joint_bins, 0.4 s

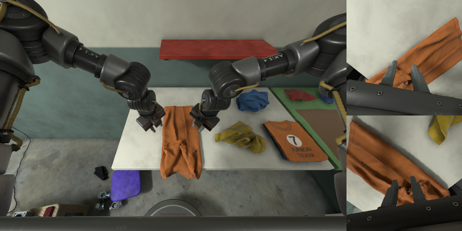R joints 108 20 -115 121 -61 -6 51, 474 -116 915, 18 11 -98, -66 -72 -21, 28. L joints 114 11 -122 119 -52 -4 57, 474 77 916, 19 -12 -98, 67 -71 21, 33. Torso joints 699. Base. Head 0 49. Camera 128 0 1392, 66 0 -75, 0 -100 0

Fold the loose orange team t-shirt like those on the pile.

117 140 134 97 137 144 137 74 115 137 133 97 135 143 142 76 128 128 128 128 128 128
